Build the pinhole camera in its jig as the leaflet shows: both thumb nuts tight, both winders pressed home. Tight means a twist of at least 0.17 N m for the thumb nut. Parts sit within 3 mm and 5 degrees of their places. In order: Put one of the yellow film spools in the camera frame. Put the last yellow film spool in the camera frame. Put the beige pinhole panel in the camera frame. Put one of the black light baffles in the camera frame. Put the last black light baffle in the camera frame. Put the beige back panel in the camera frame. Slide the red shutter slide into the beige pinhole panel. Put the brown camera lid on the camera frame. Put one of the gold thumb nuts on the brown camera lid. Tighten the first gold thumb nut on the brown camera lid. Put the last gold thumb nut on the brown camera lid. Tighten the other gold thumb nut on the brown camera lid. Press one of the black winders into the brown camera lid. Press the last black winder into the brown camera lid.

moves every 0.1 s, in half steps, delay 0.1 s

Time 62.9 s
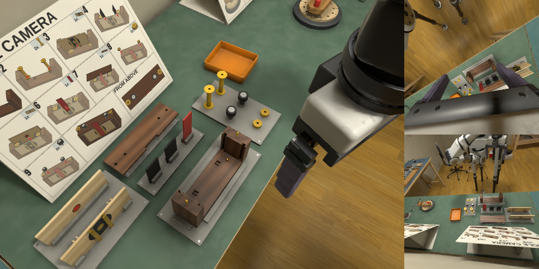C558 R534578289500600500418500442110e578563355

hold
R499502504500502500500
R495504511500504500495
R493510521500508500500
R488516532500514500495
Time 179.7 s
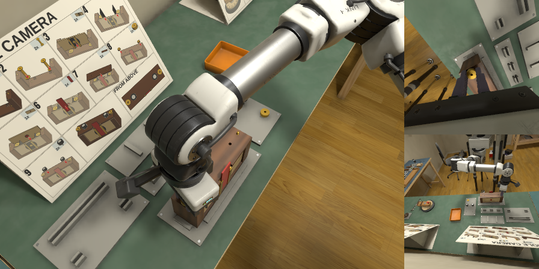C558 R494635299500600500438500578019e565574355

R500500500500538498500e491530507
R500500500500558500500
R500500500500572500500
R500502500500580500500e498504500
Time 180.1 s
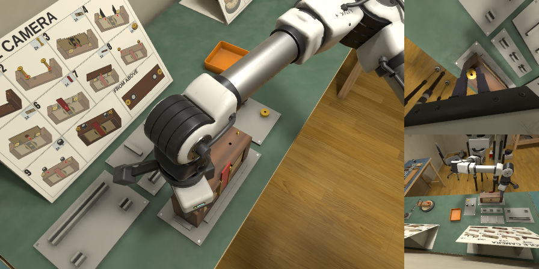C558 R494635299500600500465500594019e564577355

R500502500500582500500e496514503
R500502500500582500500
R500502500500582500500e501488496
R500502500500582500500e496508503
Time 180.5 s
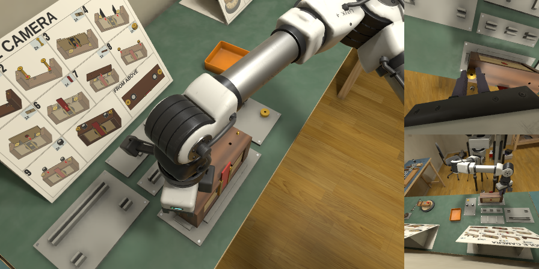C558 R494635299500600500530500596019e565576355

R500502500500582500500
R500502500500582500500
R500500498500582500500e498502498
R500500498500582498500e494516503
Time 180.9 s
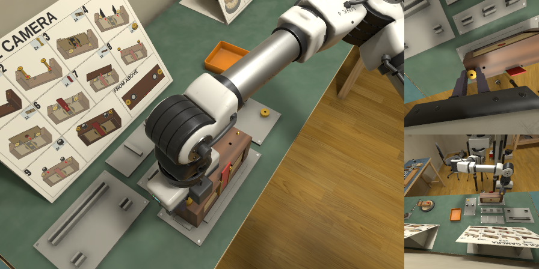C558 R494635299500600500573500568019e565576355

R500500498500582498500
R500502498500582500500e501488496
R500502500500582500500e498508500
R500500500500582500500e498512502
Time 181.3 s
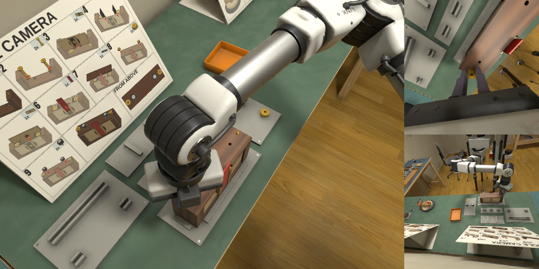C558 R494635298500600500600500509019e564577355

R498500500500578500500
R498500500500564500500
R498500500500548500500
R500502500500534500500
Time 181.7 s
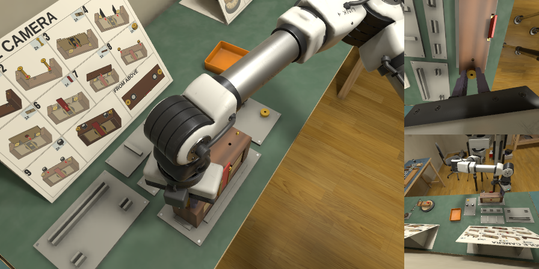C558 R494635298500600500594500467019e565576355

R500502500500524500500
R500502500500516500500
R500502498500510500500
hold
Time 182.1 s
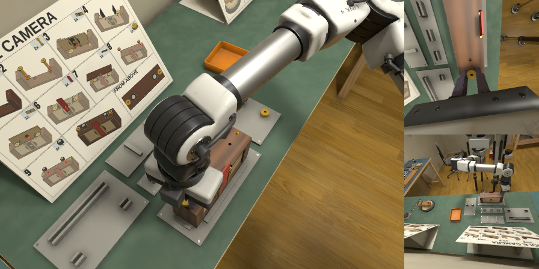C558 R494635298500600500587500451019e565573354

hold
R500502498500500500514
R500502498500500500508
hold
hold
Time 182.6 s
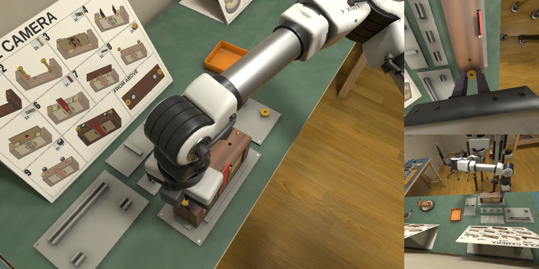C558 R494635298500600500587500450019e565573354

R500500500500496500500
R500498502500476500500
R500500502500452500500
R500500500500424500500
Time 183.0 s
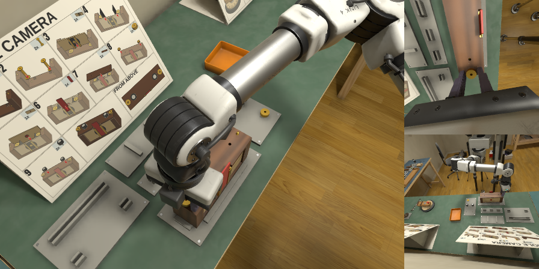C558 R494635298500600500590500456027e565574354

R500500500500402500500e491536509
R500500500500390500500
R498500500500388500500
R500500500500388500500
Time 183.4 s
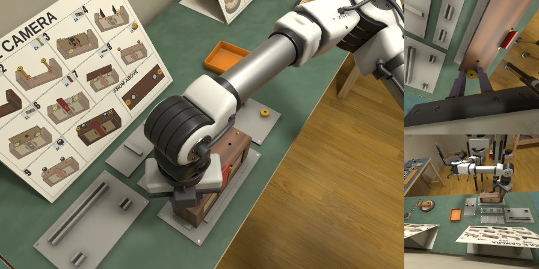C558 R494635298500600499598500519027e564580356

R500500500500388500500
R500500500500388500500
R500500502500388500500e493532505
R500500500500388500500
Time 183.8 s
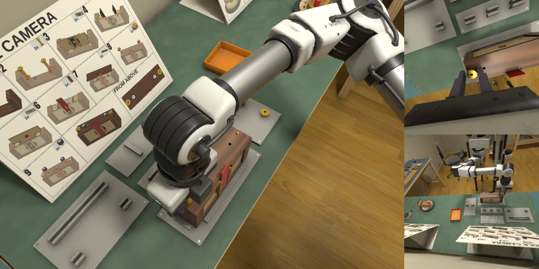C558 R494635299501600500555500584027e562586357

R502502500500388500500
R500502500500388500500
R500500500500388500500e500506500
R500500500500388500500e502492500
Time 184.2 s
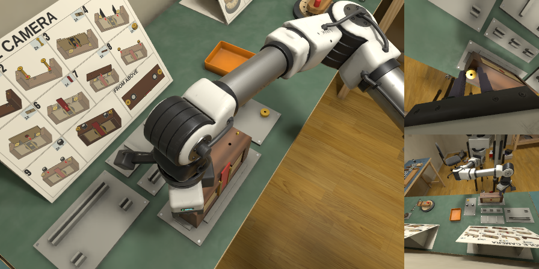C558 R494635299501600500478500598027e561591357

R500500500500388500500
R500500498498388500500
R498502498498388500500e502494500
R498500500500388500500
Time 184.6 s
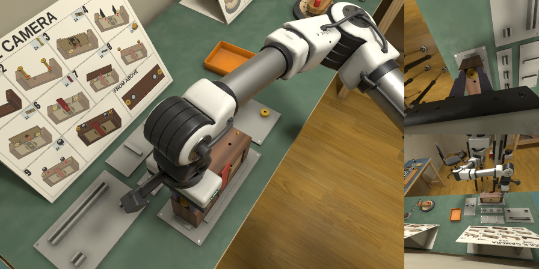C558 R494635299500600500414500552027e561592358

R500498502500388500500
R502500500500388500500
R500500500500388500500e504490499
R500500500500388500500e504484499
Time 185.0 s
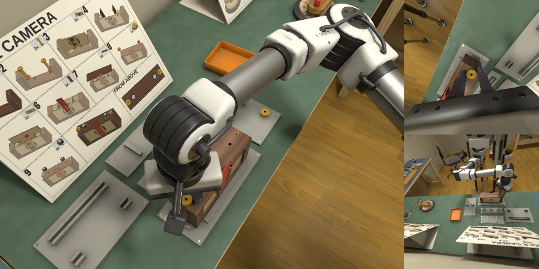C558 R493636299500600500406500465027e561592357

R500498500500390500500
R500500500500388500500
R500502500500388500500e502494500
R500500500500388500500
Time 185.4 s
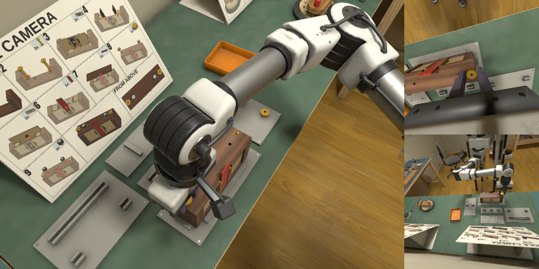C558 R493635298500600500451500413027e560592357

R502498500500392500500e502500500
R500500500500410500500
R500500502500434500500
R500500500500464500500
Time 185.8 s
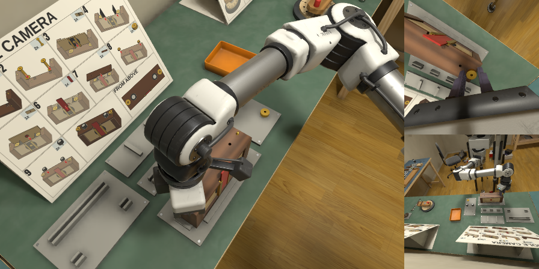C558 R494635298500600500528500404027e561593357

hold
R500500500
R500500500500500500493
hold
hold
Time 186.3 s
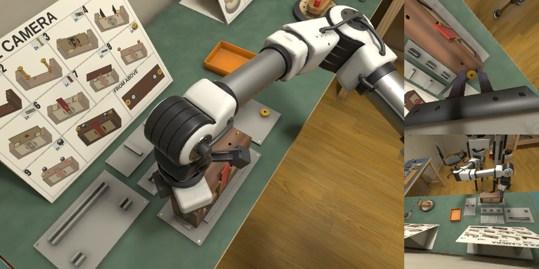C558 R494635298500600500538500408027e560593357

R500500500500500500504
R500500500500500500504
R500500500500500500504
hold
hold
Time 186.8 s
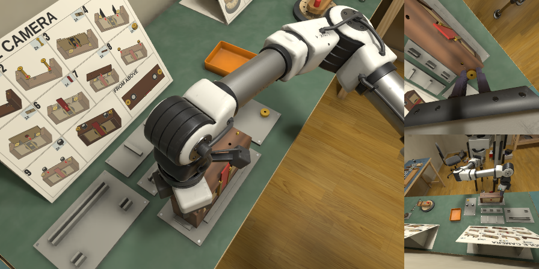C558 R494635298500600500538500408020e560593357

hold
hold
R500500500500520500500
R500500500500542500500
R500500500500568500500
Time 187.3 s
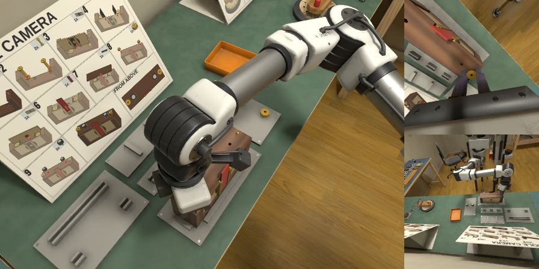C558 R494635298500600500525500403020e561592357

R500500500500586500504
R500500500500594500500
R500500500500596500500
R500500500500596500500
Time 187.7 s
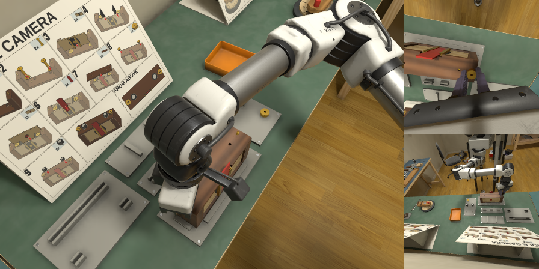C558 R494635298500600500470500405019e561589357

R500500500500596500500
R500500500500598500500
R500500502500598500500
R500500502500596500500
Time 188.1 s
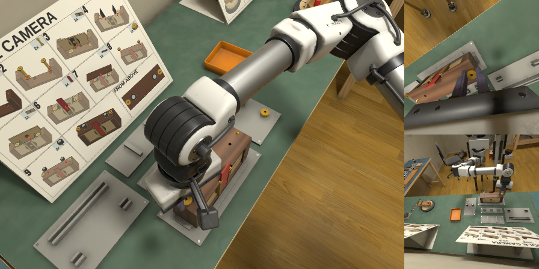C558 R493635298500600500416500446019e563584357

R500500500500596500500
R500500500500596500500
R500500500500598500500
R500500500500598500500
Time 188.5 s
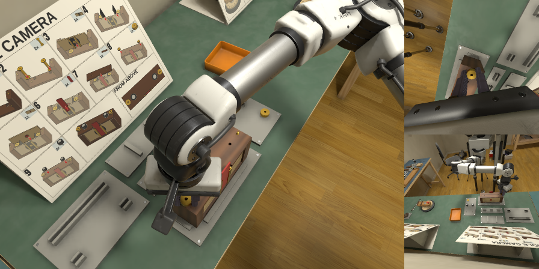C558 R493635299500600500401500512019e564579355

R500500500500596500500e498502502
R502500500500596500500
R500500500500596500500e500500500
R500500500500596500500e498510502
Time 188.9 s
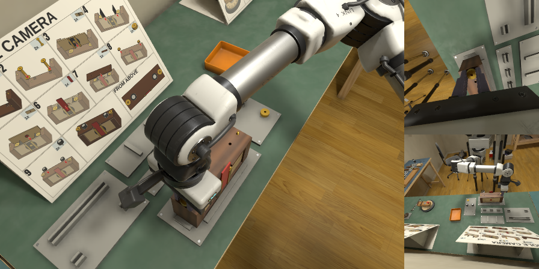C558 R494636299500600500438500578019e565576355

R500500500500596500500
R500500500500598500500e502490498
R500500500500598500500e498506502
R500500500500596500500
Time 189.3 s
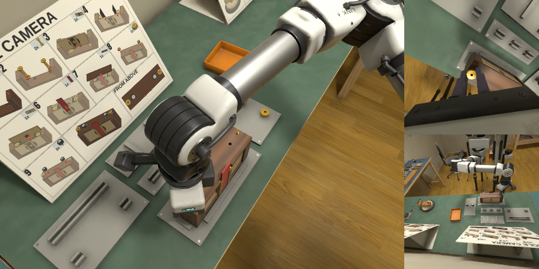C558 R494636299500600500503500600019e564577355

R500500500500596500500e500496498
R500500500500598500500e498510502
R500500500500598500500
R500500500500596500500e502490498
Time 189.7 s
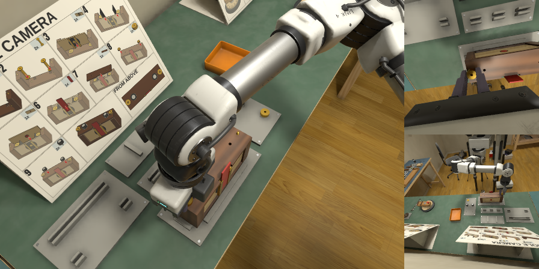C558 R494636299500600500559500581019e564577355

R500498500500596500500e498504500
R500498500500596500500e498508502
R500500500500596500500
R500500498500598500500e500498500
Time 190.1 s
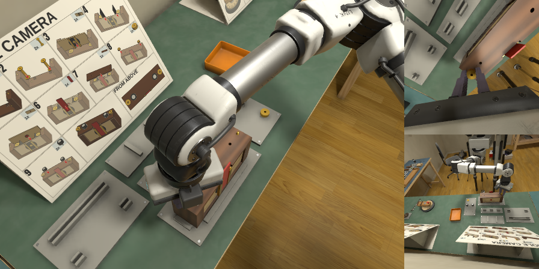C558 R494636299500600500597500525019e564577355

R500500498500594500500e498506502
R498500500500574500500
R500500500500550500500
R500500500500534500500
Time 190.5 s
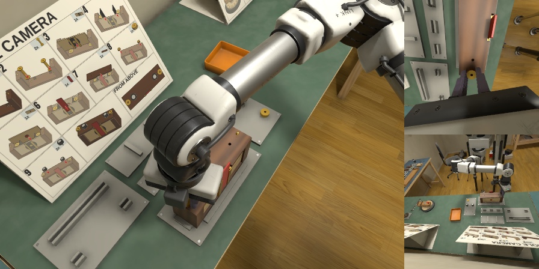C558 R494636298500600500594500466019e564576355

R500500500500524500500
R500500500500516500500
R500498500500510500500
R500498500500506500500
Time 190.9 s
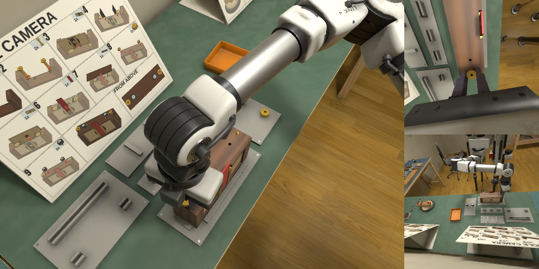C558 R494636298500600500587500451019e565574354

hold
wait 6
R500498500500500500515
R500498500500500500508
hold
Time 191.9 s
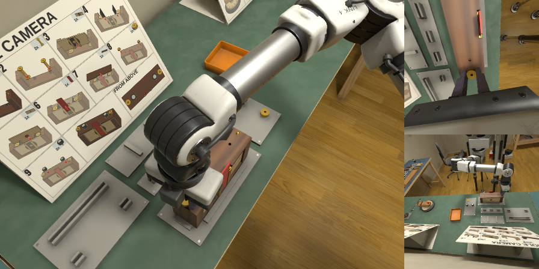C558 R494636298500600500587500450019e565574354

hold
hold
hold
R500500500500488500500
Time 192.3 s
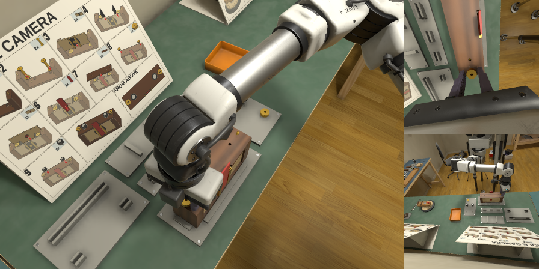C558 R494635298500600500587500450027e565574354

R500498500500466500500
R500500500500438500500
R500500500500412500500e493534509
R500502500500394500500
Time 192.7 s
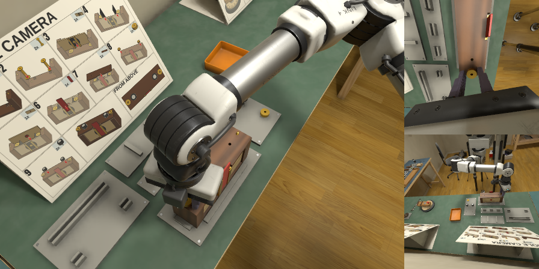C558 R494635298500600500596500472027e564576355

R498500500500388500500
R500500500500388500500
R500500500500388500500
R500500500500388500500
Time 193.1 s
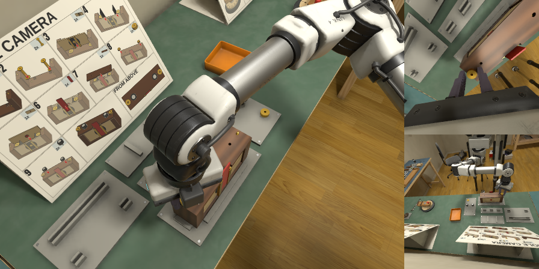C558 R494635299500600500588500547027e563583356

R500500500500388500500e490532503
R500500500500388500500
R500502500500388500500
R500502500500388500500
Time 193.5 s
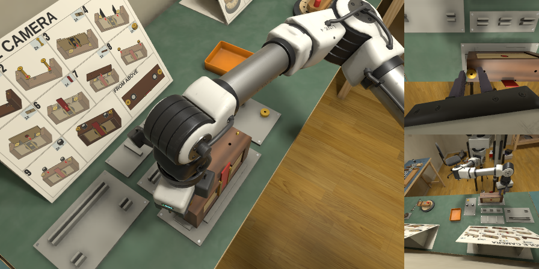C558 R494635299500600500518500598027e561590357

R500500500500388500500e500502500
R500500500500388500500e502492500
R500500500500388500500
R502500500500388500500
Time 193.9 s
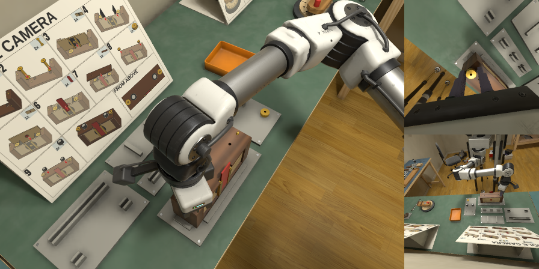C558 R494635299500600500450500587027e561590357

R502500500500388500500e504492499
R500500500500388500500
R500498500500388500500
R498500500500388500500e496514501
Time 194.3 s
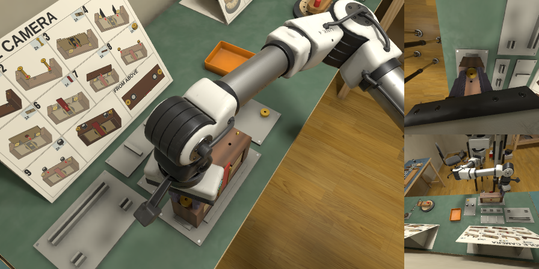C558 R494635299500600501401500514027e561591357

R500500500500388500500e502488500
R500500500500388500500
R500500500500388500500
R498502498500388500500e498504498
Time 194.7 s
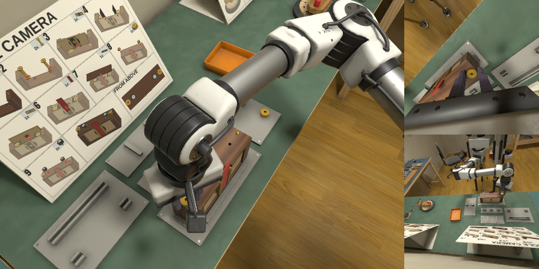C558 R494635299500600501415500447027e561590358

R498500498500388500500e502482498
R500498500500388500500
R502500500500388500500
R500502500500400500500
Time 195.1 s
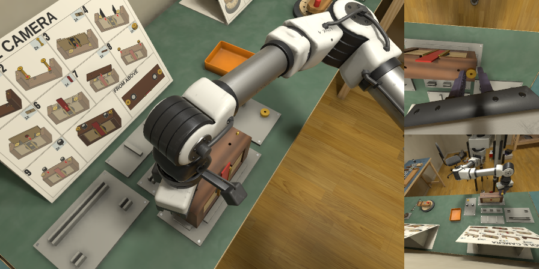C558 R493635298499600500479500402027e561590357

R500500500500422500500
R500500500500450500500
R500500500500478500500
hold
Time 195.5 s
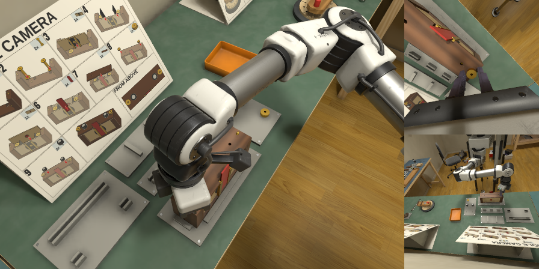C558 R494635298500600499537500407027e560594358

hold
R500500500500500500493
hold
hold
R500500500500500500493
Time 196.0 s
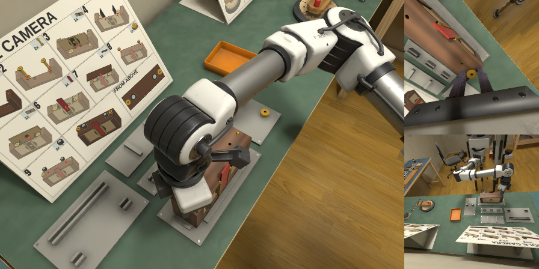C558 R494635298500600499538500408021e560594358

hold
R500500500500500500493
R500500500500500500504
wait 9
R500502500
hold
hold
R500502500500520500500
R500502500500542500500
